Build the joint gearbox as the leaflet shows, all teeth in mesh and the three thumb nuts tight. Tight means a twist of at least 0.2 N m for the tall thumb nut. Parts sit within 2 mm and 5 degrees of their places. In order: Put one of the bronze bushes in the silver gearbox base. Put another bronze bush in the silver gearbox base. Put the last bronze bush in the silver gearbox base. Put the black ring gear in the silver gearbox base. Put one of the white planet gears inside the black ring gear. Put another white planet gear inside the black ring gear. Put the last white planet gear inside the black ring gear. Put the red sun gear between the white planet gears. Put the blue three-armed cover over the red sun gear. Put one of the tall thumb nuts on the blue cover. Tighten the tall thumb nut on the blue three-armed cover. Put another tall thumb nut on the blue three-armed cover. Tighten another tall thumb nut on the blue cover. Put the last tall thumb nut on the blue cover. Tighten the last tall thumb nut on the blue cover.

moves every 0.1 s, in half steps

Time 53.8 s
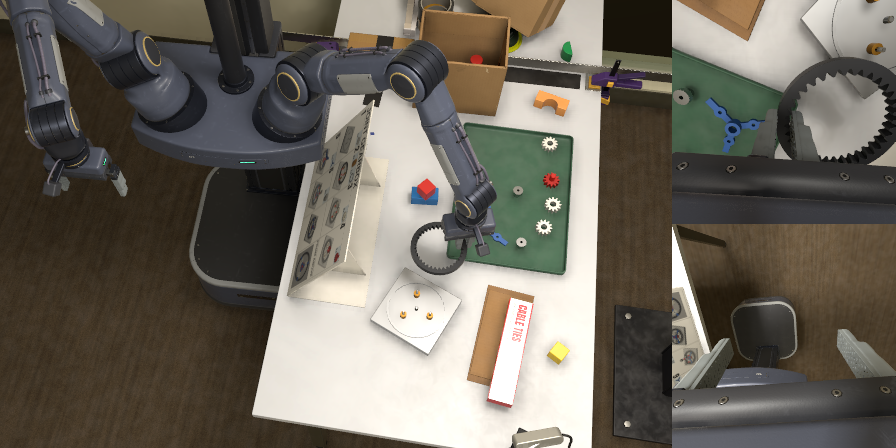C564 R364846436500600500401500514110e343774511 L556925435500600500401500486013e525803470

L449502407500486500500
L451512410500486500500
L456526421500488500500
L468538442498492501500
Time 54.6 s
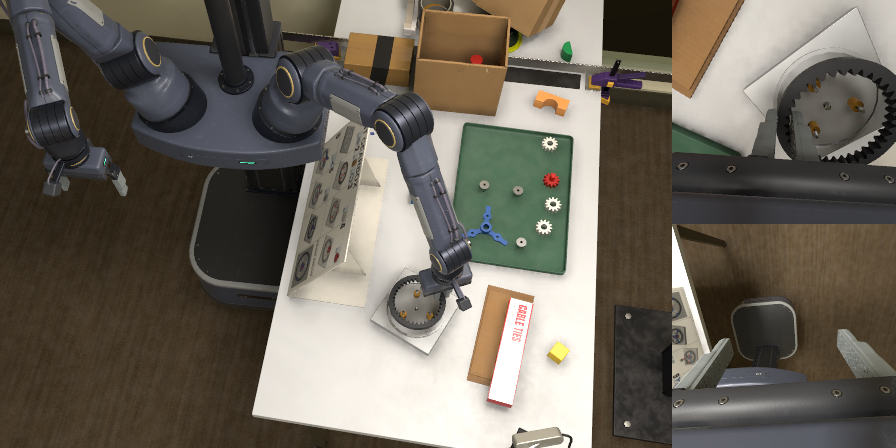C564 R364846436500600500401500514110e343774511 L543936410500600500404500472013e518816452

hold
hold
hold
L499500503
L499504503
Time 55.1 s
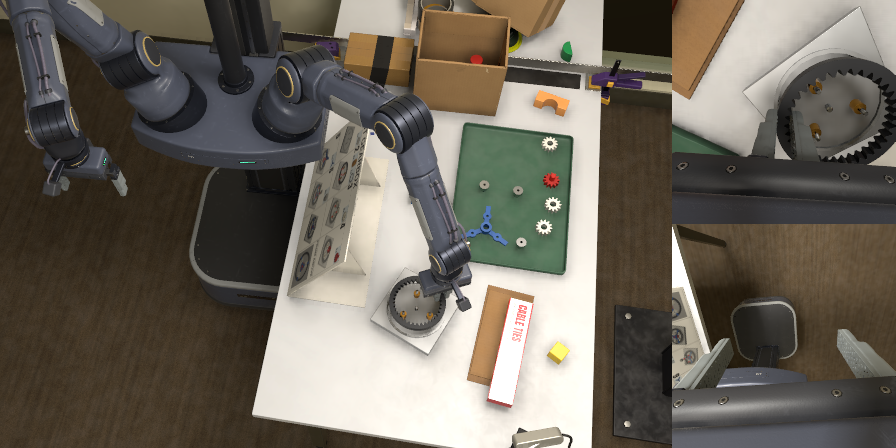C564 R364846436500600500401500514110e343774511 L543937410500600500404500472013e518816452

L499504503
L498504501
L498506501498500501500
L498508501
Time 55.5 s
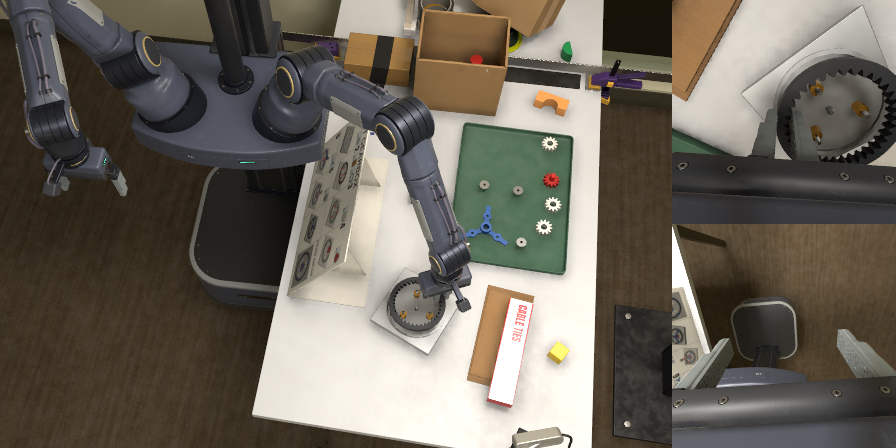C564 R364846436500600500401500514110e343774511 L543939410500600499404500472013e519817451

L499508503
L499508503
L498510504
L497510502
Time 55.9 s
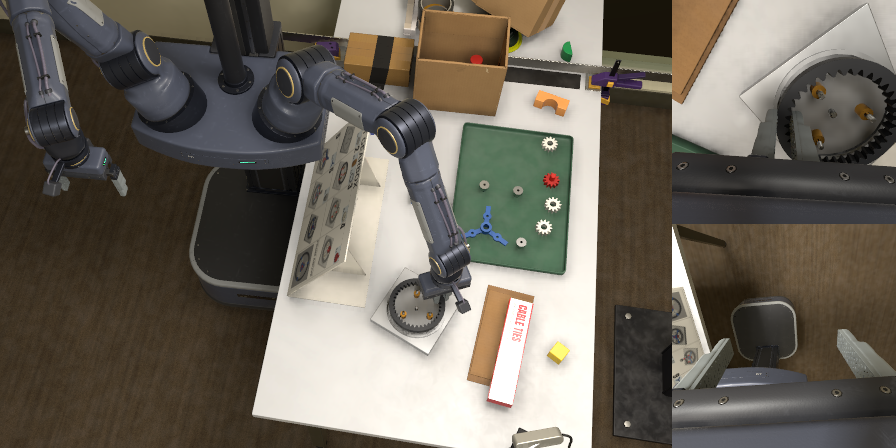C564 R364846436500600500401500514110e343774511 L543942410500600499404500472013e519819451

L498508501
L500508500
L499508503
L499508503
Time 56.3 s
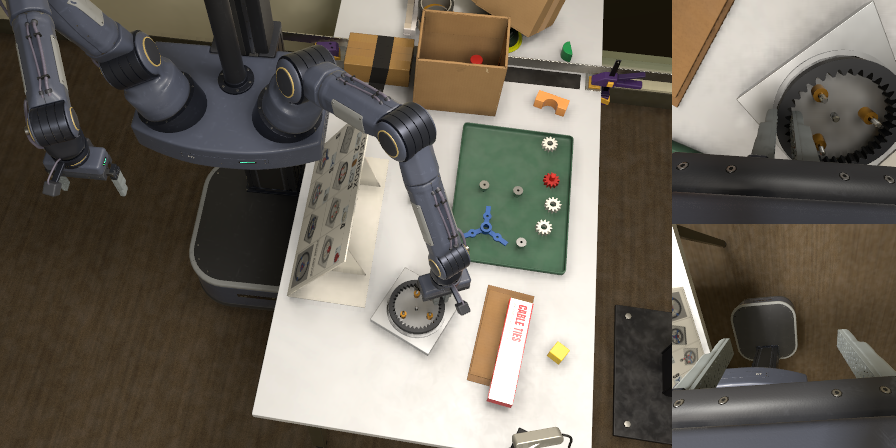C564 R364846436500600500401500514110e343774511 L543944410500600499404500472013e520821450

L498506501
L498502501
L498500501500500500500
L499500503
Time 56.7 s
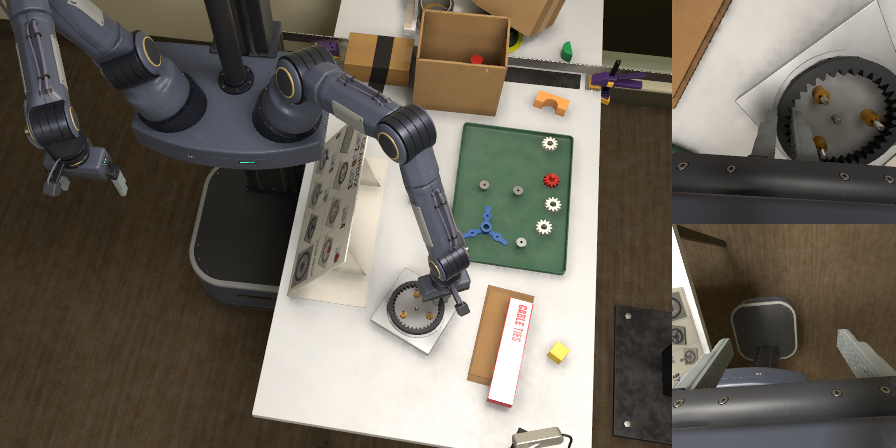C564 R364846436500600500401500514110e343774511 L543945410500600499404500472013e520822449

L499502503
L498502501
L498502501
hold
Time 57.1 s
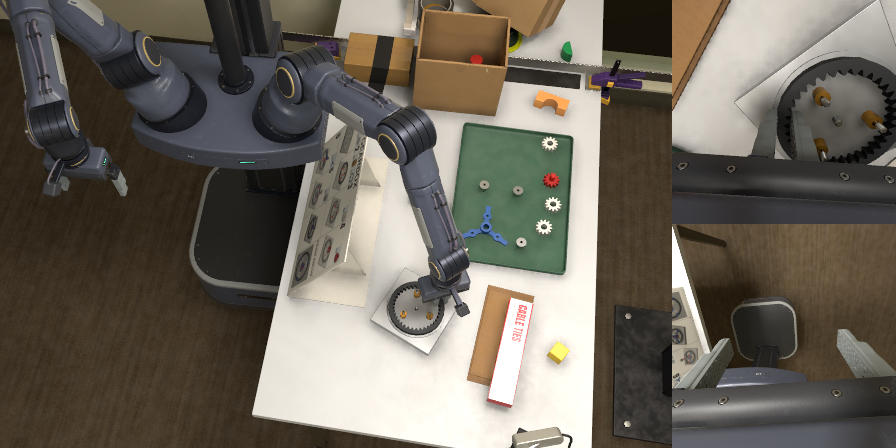C564 R364846436500600500401500514110e343774511 L543946410500600499404500472013e520823449

hold
hold
L498498501500500500510
hold
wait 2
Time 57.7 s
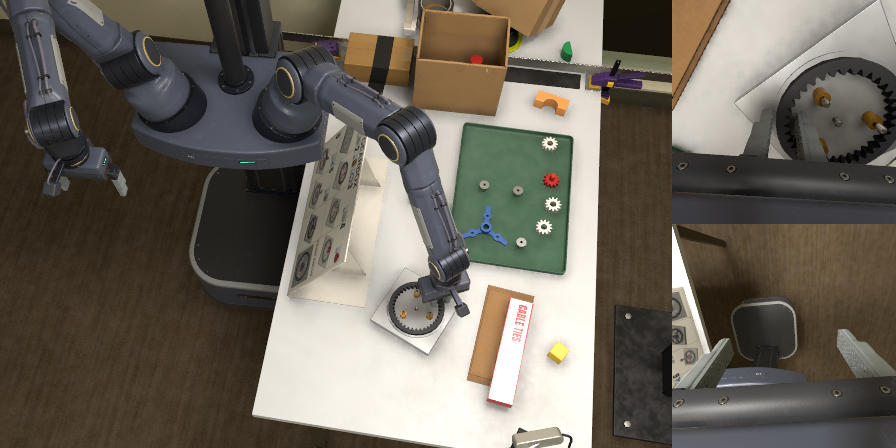C564 R364846436500600500401500514110e343774511 L543946410500600500404500472023e520823449

hold
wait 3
L499484503
L501466504500500500529
L509444510500498500500
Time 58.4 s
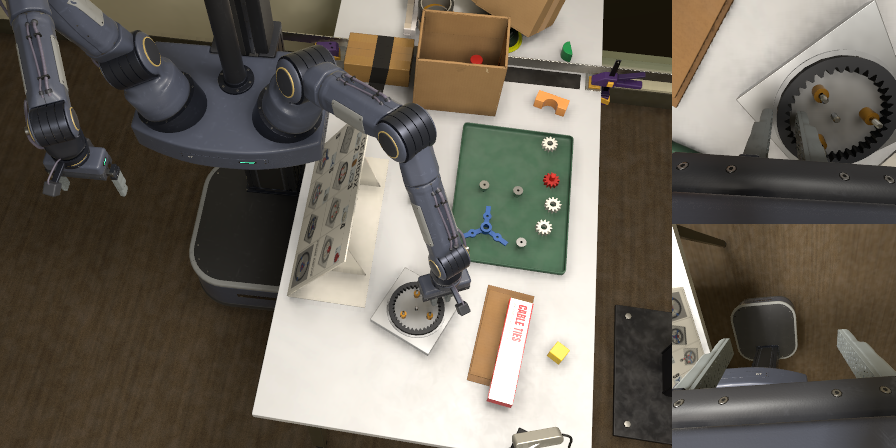C564 R364846436500600500401500514110e343774511 L543943410500600500404500472023e520821450

L526432521
L550446539500496500500
L569468552500492500500
L579486560500492500500
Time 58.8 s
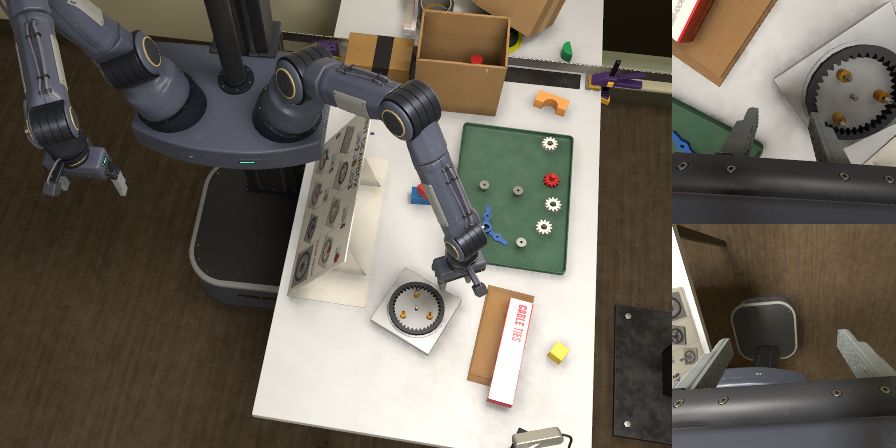C564 R364846436500600500401500514110e343774511 L553932418500600500405500469052e523813458

L585492561500492500500
L583498562500492500500
L582500561500490500500
L583500562500490500500
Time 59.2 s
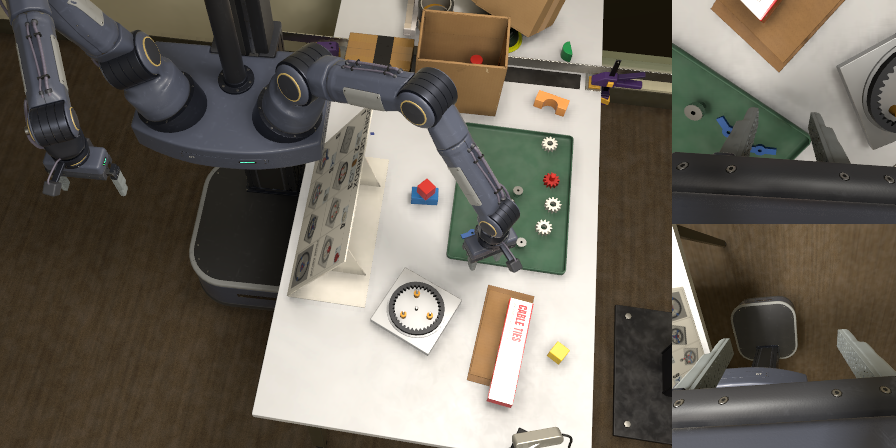C564 R364846436500600500401500514110e343774511 L571932430499600499407499463052e531816466

L583498562500490500500
L583498562500490500500
L583498562499490498500
L582498561499490498500
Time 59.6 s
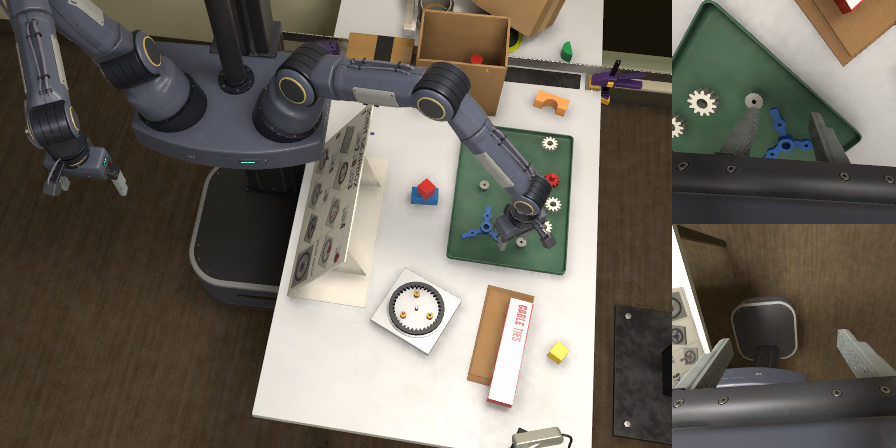C564 R364846436500600500401500514110e343774511 L589932443499600499410499456052e539821473

L583500562502490499500
L576510559502492499500
L570518554500494500500
L552528537499496498500
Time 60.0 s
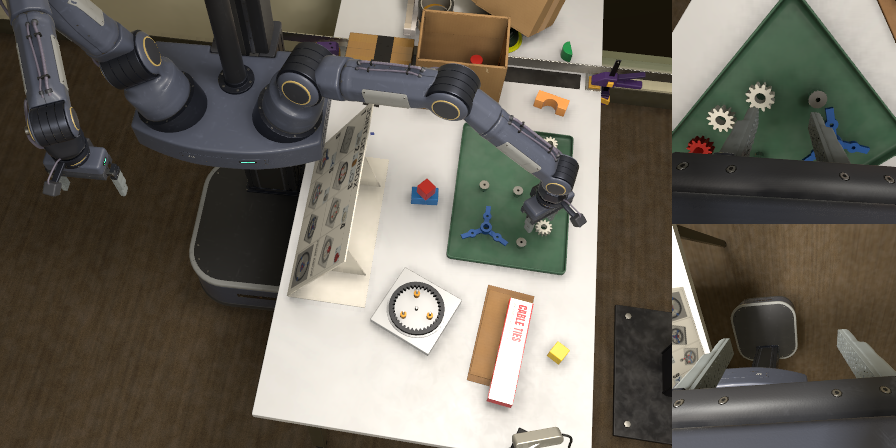C564 R364846436500600500401500514110e343774511 L606934455499600500413499451052e546832479

L535536527499496498500
L516534513
L504522507
L499510503
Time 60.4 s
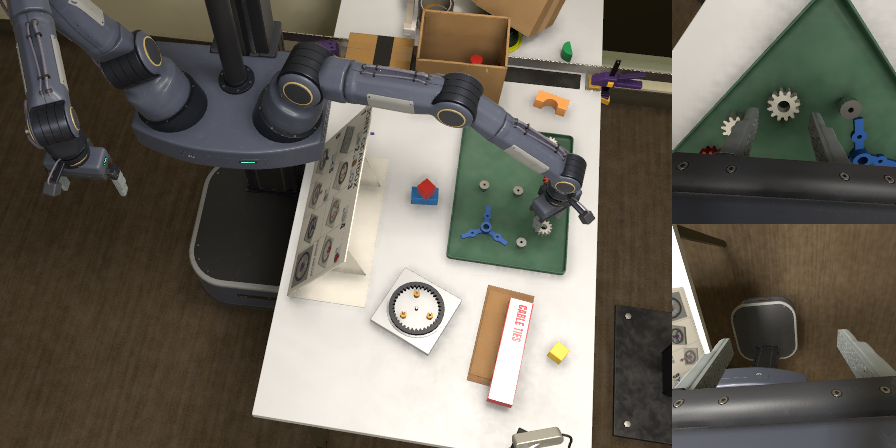C564 R364846436500600500401500514110e343774511 L611941459499600500414499449052e548841481

hold
hold
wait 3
L497496499
hold
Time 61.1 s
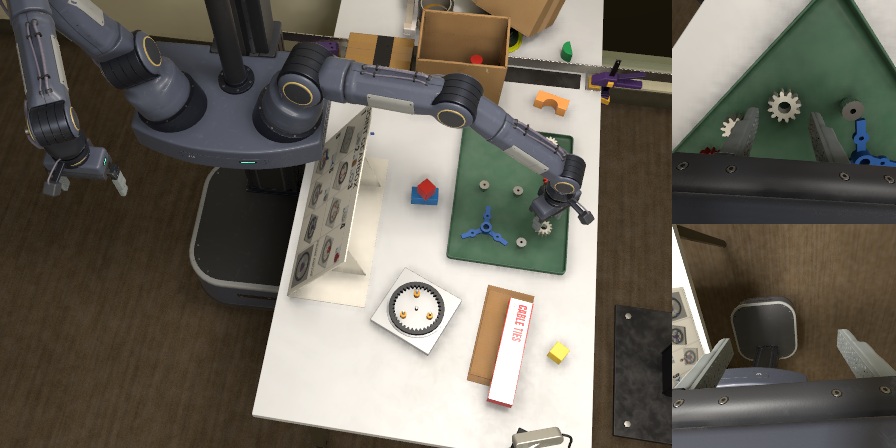C564 R364846436500600500401500514110e343774511 L611942459500600500414500449052e548842481

hold
hold
L499510503
L499522503
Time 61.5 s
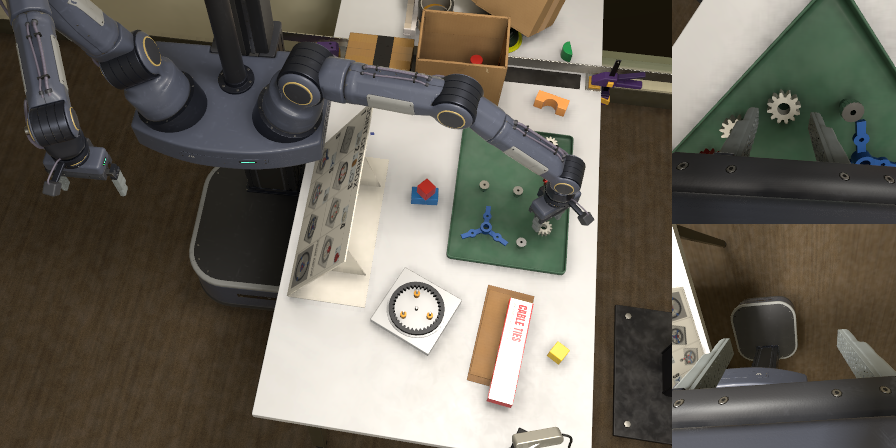C564 R364846436500600500401500514110e343774511 L611943459500600500414500449052e548842481

L498528501
L498526501
L499522503
L499512503
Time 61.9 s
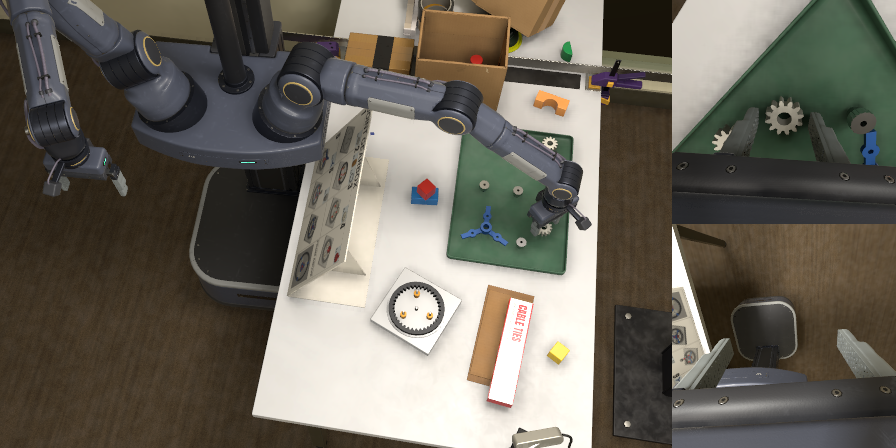C564 R364846436500600500401500514110e343774511 L611949459500600500414500449052e549848481

hold
hold
L498498501502500499460
L498498501502500499460
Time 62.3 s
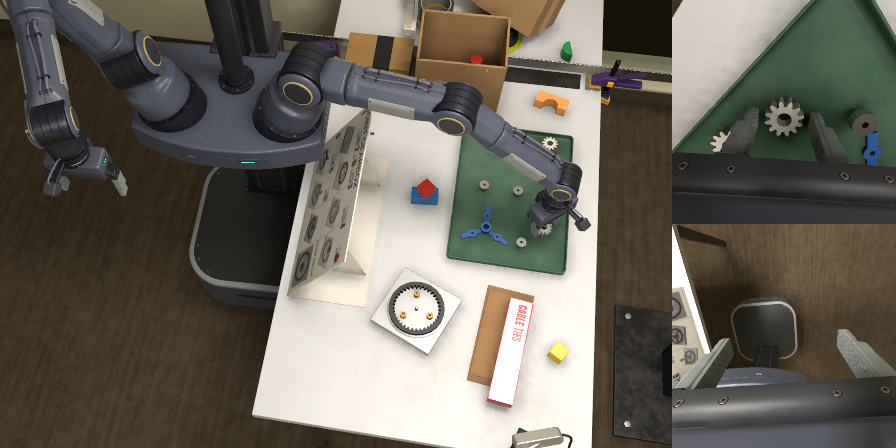C564 R364846436500600500401500514110e343774511 L611949459500600500414500449052e549848481

L498498501500500500460
hold
hold
L498498501500500500460
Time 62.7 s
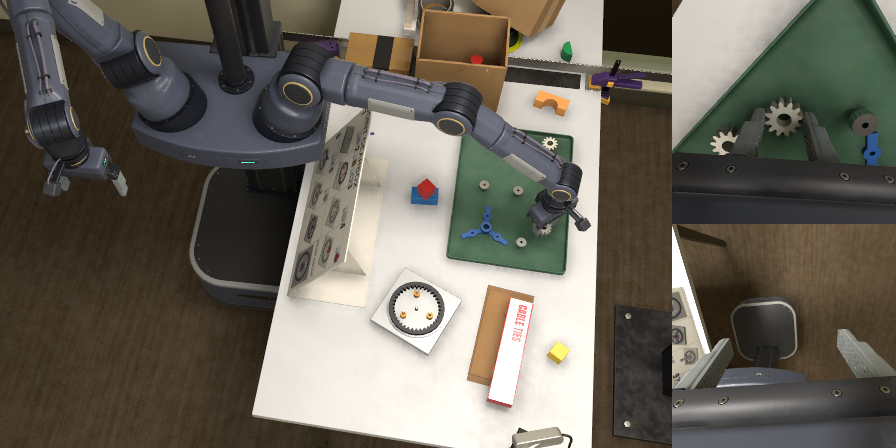C564 R364846436500600500401500514110e343774511 L611949459500600500414500449039e549848481

L498498501500500500490
L498498501500500500490
L499498503500500500490
hold
hold
L498498501
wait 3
L498482501
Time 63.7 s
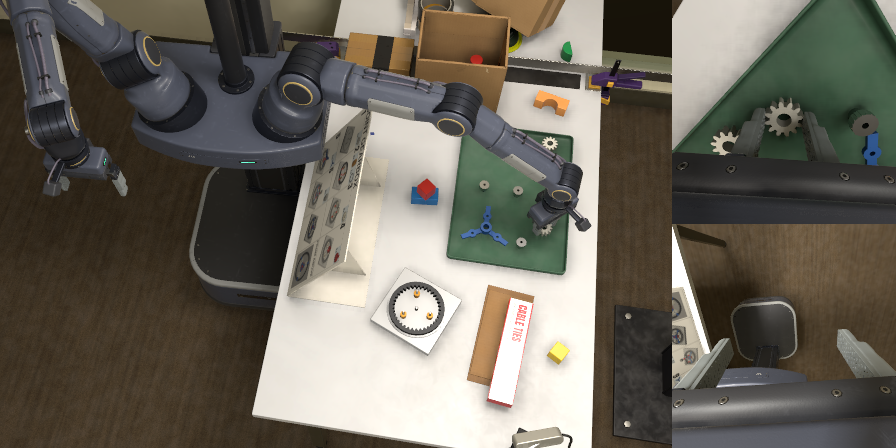C564 R364846436500600500401500514110e343774511 L611949459500600500414500449039e549849481

L498462501
L493436497
L483422492
L463422474500502500500
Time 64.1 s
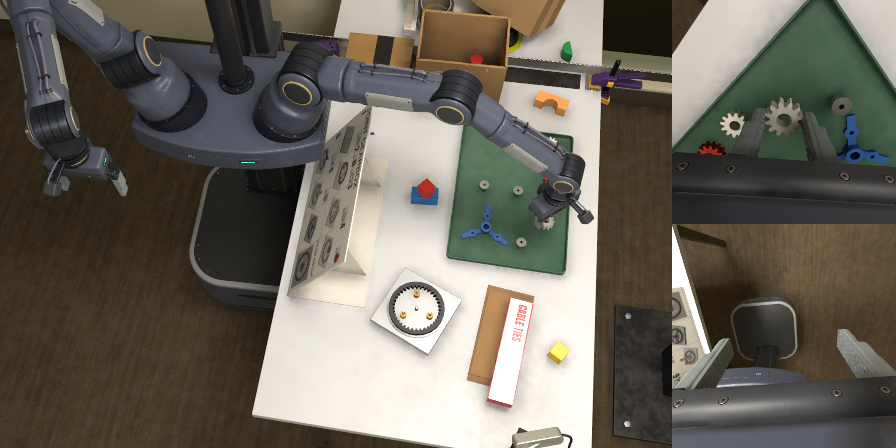C564 R364846436500600500401500514110e343774511 L609935457500600500414500449039e547837480

L440442458
L423464443500502500500
L416482441500502500500
L415494439
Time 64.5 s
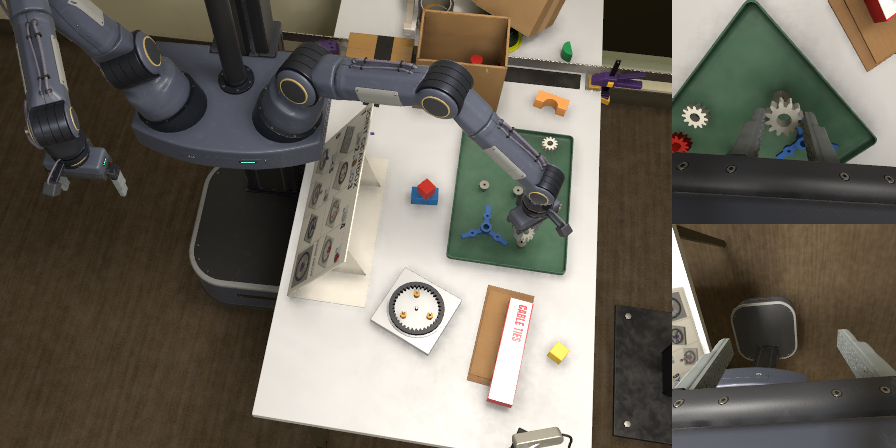C564 R364846436500600500401500514110e343774511 L593929445501600500413501451039e540822474

L418498439498504501500
L415498439
L415496439500502500500
L417496438500502500500
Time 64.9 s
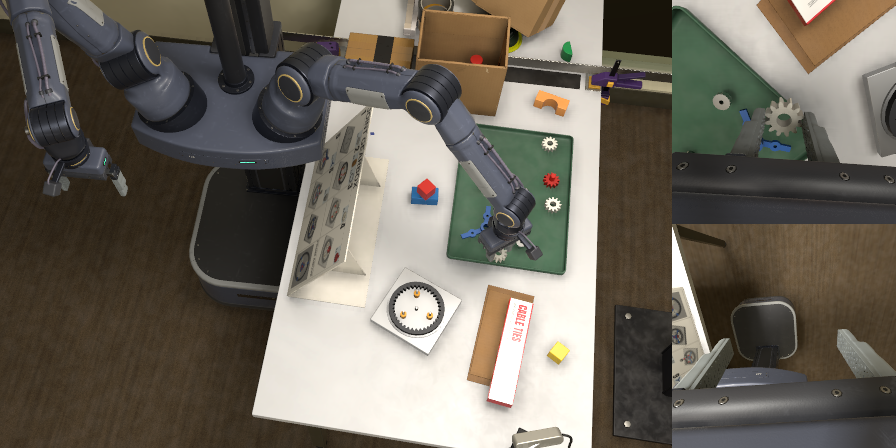C564 R364846436500600500401500514110e343774511 L575929431500600500412500452039e532816467

L413498436500504500500
L416498441
L418498439498502501500
L414498437
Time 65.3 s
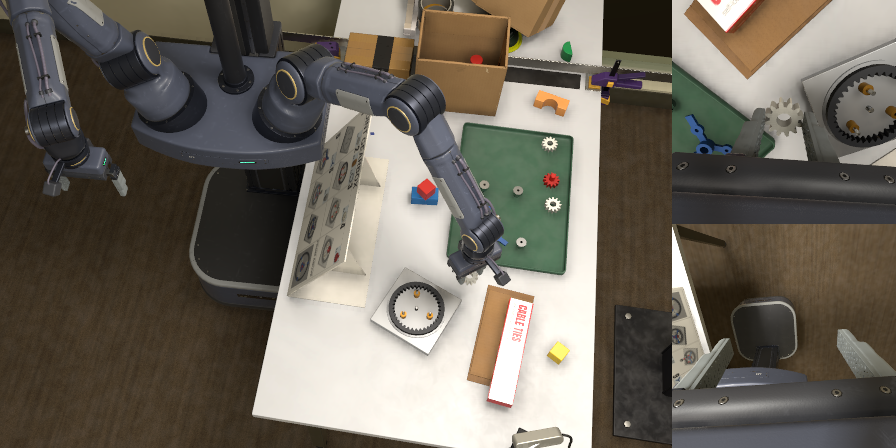C564 R364846436500600500401500514110e343774511 L558929418500600499411500454039e524813459

L416498441500502500500
L418502439
L426510444500502500500
L442520457
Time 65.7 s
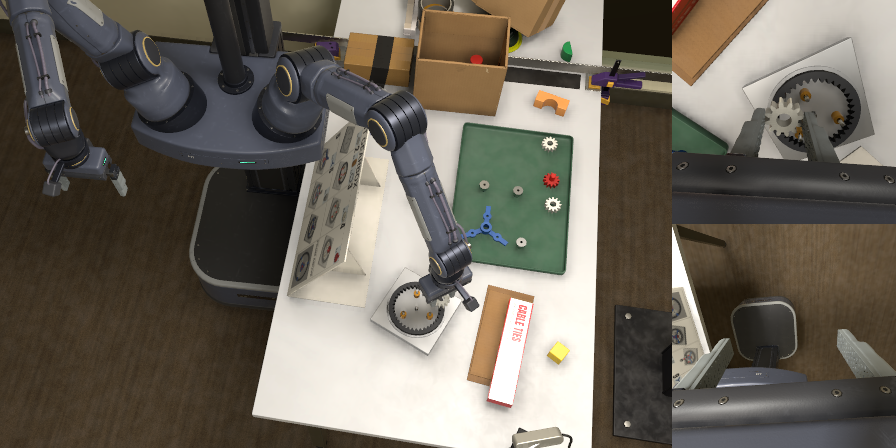C564 R364846436500600500401500514110e343774511 L541931405500600500411500455039e515813451

L458526470
L474526484
L488520493498502501500
L497512499
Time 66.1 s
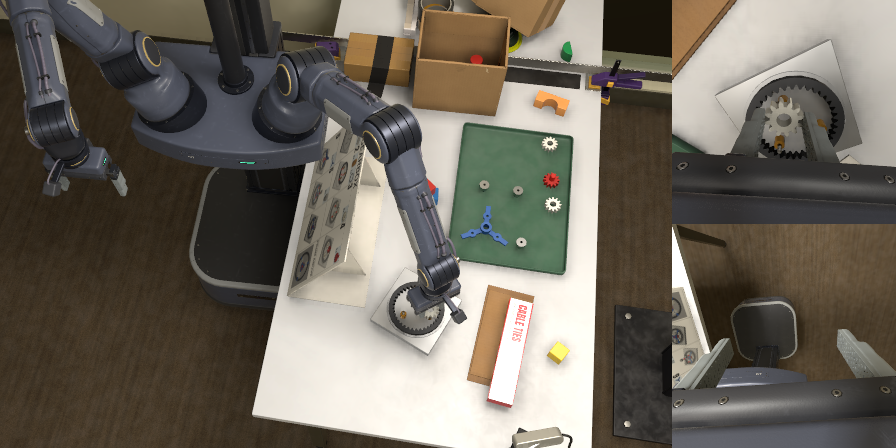C564 R364846436500600500401500514110e343774511 L536936401500600500410500456039e513817447

hold
hold
hold
L499498503501500497500
L498500504
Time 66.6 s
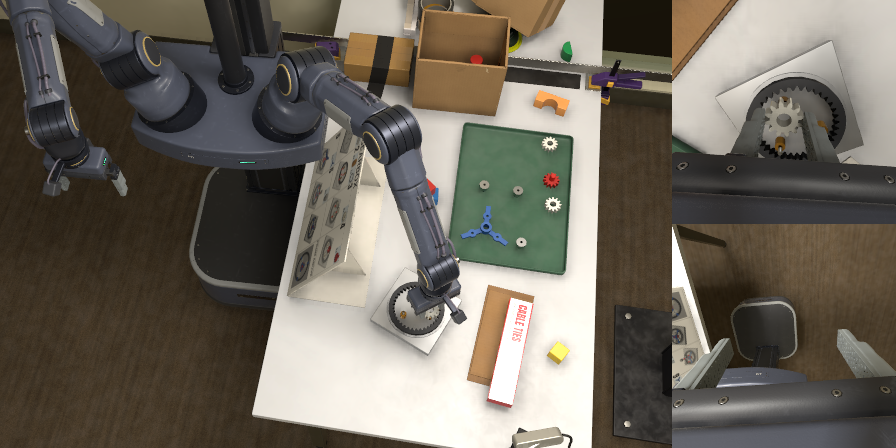C564 R364846436500600500401500514110e343774511 L537937401501600499410500456039e513818446

L497502502501500497500
L499504503
L499506503498500497500
L499506503496500493500
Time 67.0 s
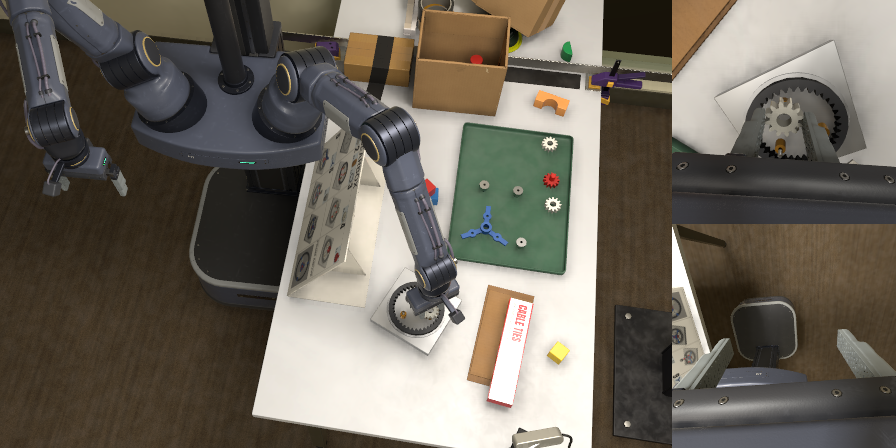C564 R364846436500600500401500514110e343774511 L537938402503600499410502456039e512818446

L497508502496500493500
L497508502496500493500
L498508501496500493500
L498508501496500493500
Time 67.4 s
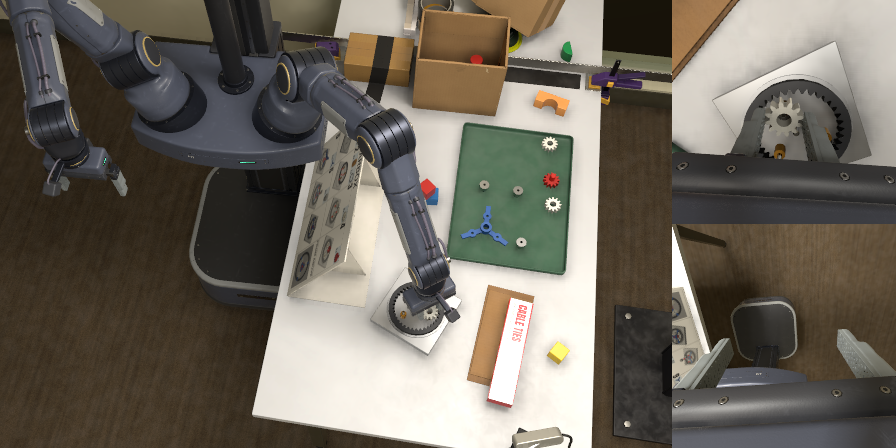C564 R364846436500600500401500514110e343774511 L536940402508600496410505456039e510818445

L498508501
L499506503
L501502502
L501500502
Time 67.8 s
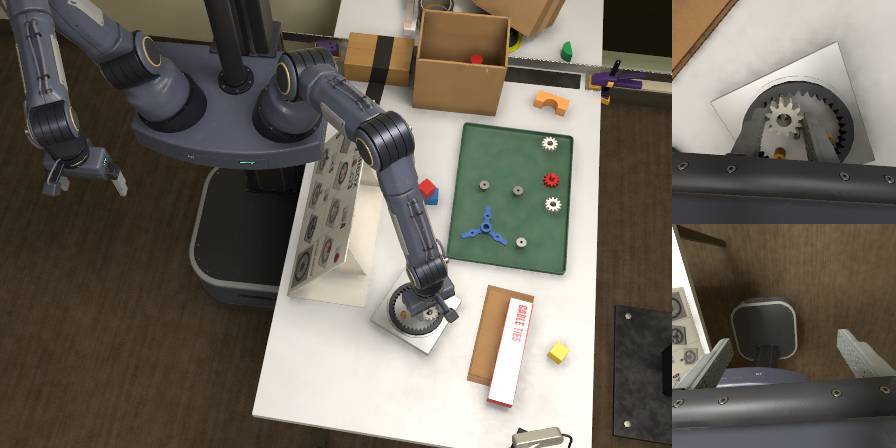C564 R364846436500600500401500514110e343774511 L536942402509599495410506456039e509819444

L500500500
L500500500501500502500
L501500502503500505500
L501500502506500508500
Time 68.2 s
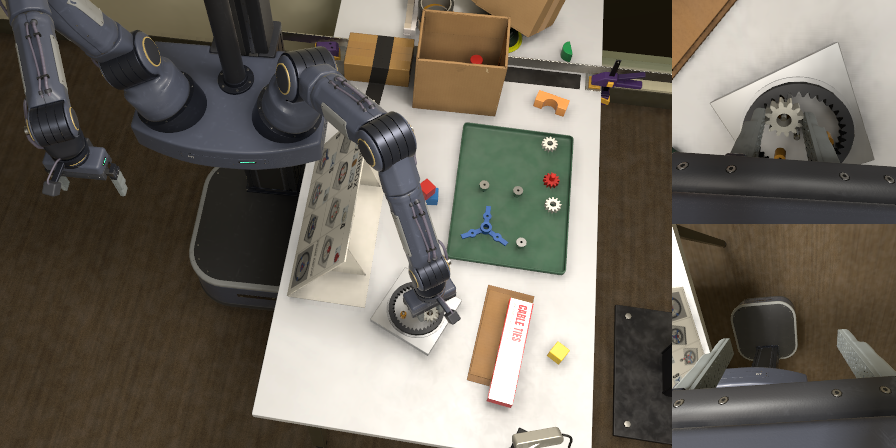C564 R364846436500600500401500514110e343774511 L537942401506600497410504456039e510820444

L501502502506500508500
L498502501504500507500
L498502501503500505500
L498502501503500505500
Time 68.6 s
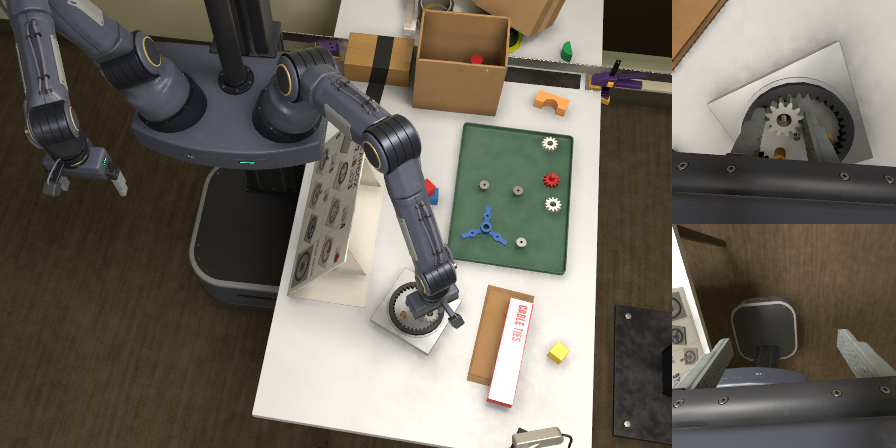C564 R364846436500600500401500514110e343774511 L537943401501600500410501456039e513822444

L499502503
L499504503
L498502501500500500510
L498500501
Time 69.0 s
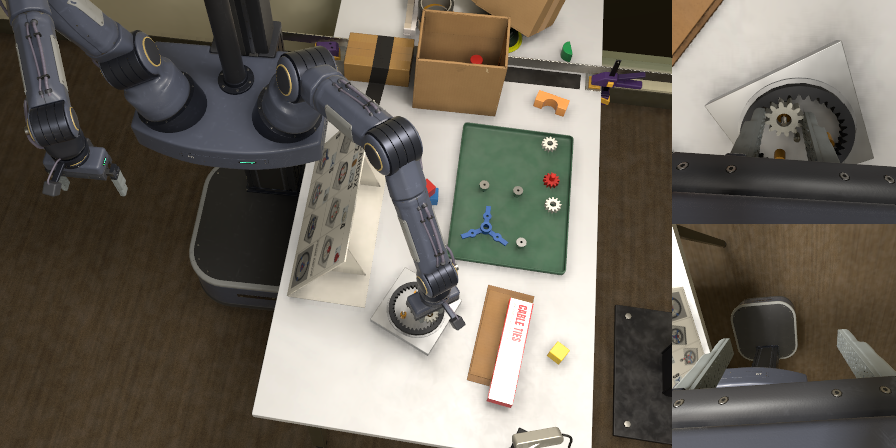C564 R364846436500600500401500514110e343774511 L537944401500600501410501456039e513824444

hold
hold
hold
hold
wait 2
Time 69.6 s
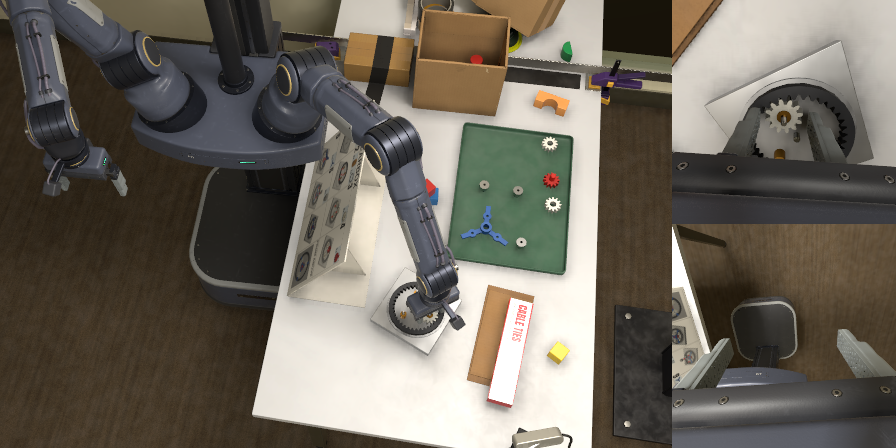C564 R364846436500600500401500514110e343774511 L537944401500600501410501456049e513824444

L499482503
L503464505500500500503
L517448518
L534442533500498500500
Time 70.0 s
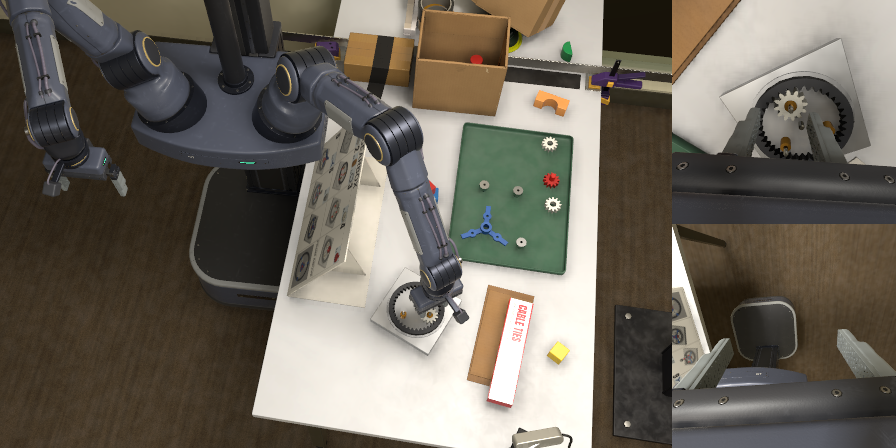C564 R364846436500600500401500514110e343774511 L539936404500600501410501456051e513819446

L556456551500496500500
L570476564500496500500
L575492572500494500500
L577496571498494501500
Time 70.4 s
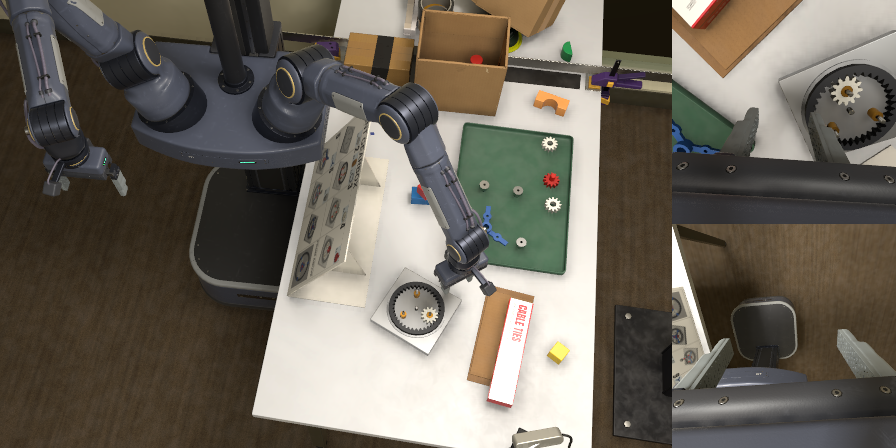C564 R364846436500600500401500514110e343774511 L554932417500600501412501452052e520814455

L577498571498494501500
L580498572500494500500
L578498573500494500500
L578498573500494500500
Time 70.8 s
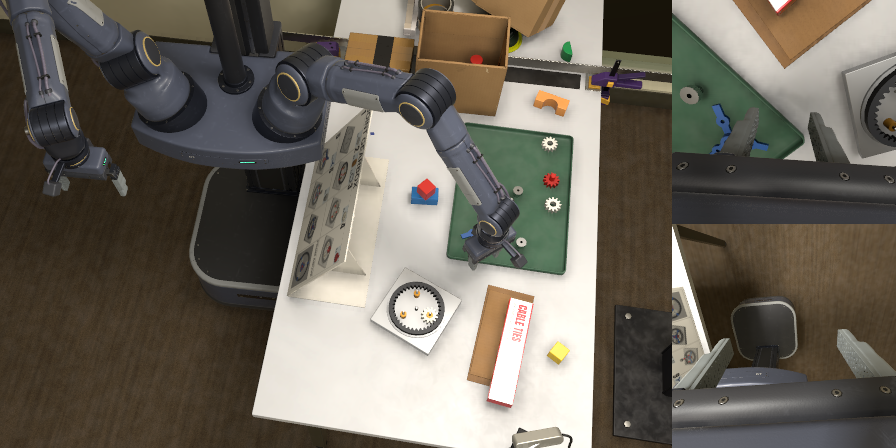C564 R364846436500600500401500514110e343774511 L571932432499600500414500449052e529815464

L578498573499494498500
L574500571499494498500
L577498571500494500500
L576498569500494500500
